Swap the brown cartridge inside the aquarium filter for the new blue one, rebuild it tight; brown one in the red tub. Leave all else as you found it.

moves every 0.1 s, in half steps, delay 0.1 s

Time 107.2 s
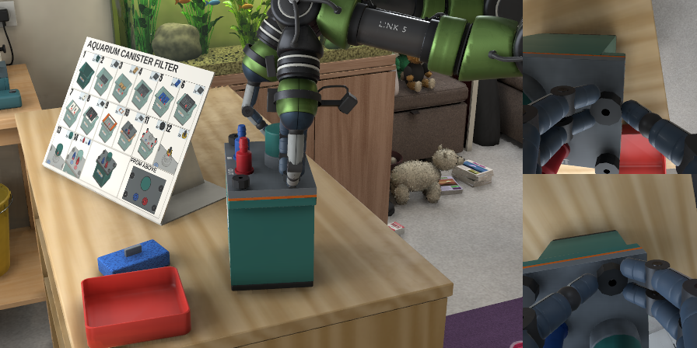C524 R506614554512599494599488502020t500481645i512518646m488518646e607566575 L509615510495599513496512401019t500518644i512483646m488481646e600561490

R504502500500544500500t500493500i500507500m500507500 L502500499500544500500t500508501i500492500m500494500
R504502500500578500500t500494501i500506501 L502502499500578500500i500493501m500495501
R505502502500606500500 L500500500500606500500i500497501
R505500502500626500500m500501500 L500500500501626502500t500502501
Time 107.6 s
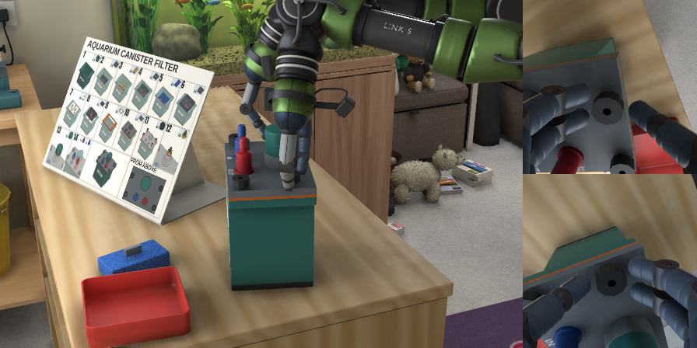C524 R506614555510599490594487468033t500475645i512524646m488525646e607566574 L509615510501599514463513408033t500525645i512475646m488475646e602563488

R506500504500634500500 L500500500501632502500
R505500502502636499500 L500500500501634502500
R505500502502636499500 L501500502499636503500
R505500502502636499500 L499500503500636504500
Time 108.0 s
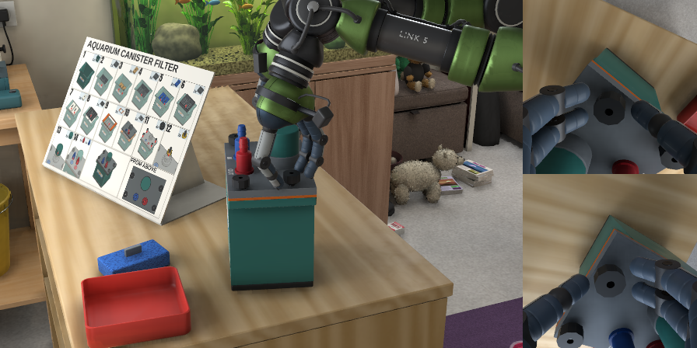C524 R507614555501599485548486413033t500474645i512525646m488525646e603564571 L509615510510599511411514456034t500526645i512475647m488475647e607566485

R505500502502620499500 L499500503502620504500
R505498502503582501500 L498498501502582504500
L500498500
hold
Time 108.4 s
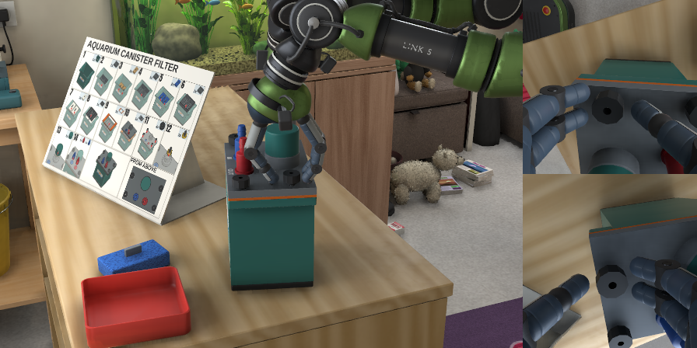C524 R507615555494599487499487401033t500474645i512525646m488525646e599561569 L508615511513599505401513506034t500526645i512475647m488475647e607566483

R503496501500504500500
hold
hold
hold
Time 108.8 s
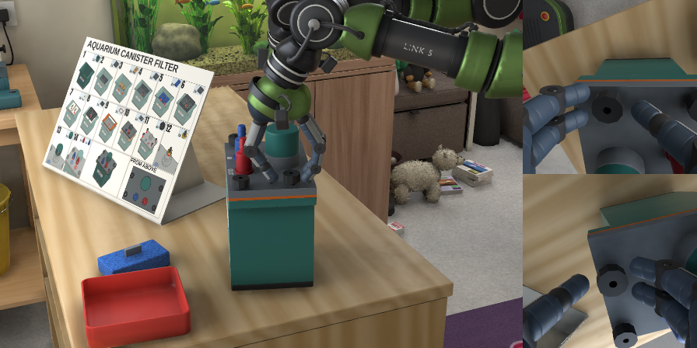C524 R507614555494599488495487401033t500474645i512525646m488525646e599561569 L508615511513599505401512509034t500526645i512475647m488475647e608567483

R502500499
hold
L504502500
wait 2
Rt500506500i500494500m500494500 L504502500t500494500i500505500m500505500
R504502500500498500500t500503500i500498500m500498500 L504504500500498500500t500490500
R504502500500492500500t500518494i500487496m500487496 L504504500500494500500t500495500i500505500m500505500
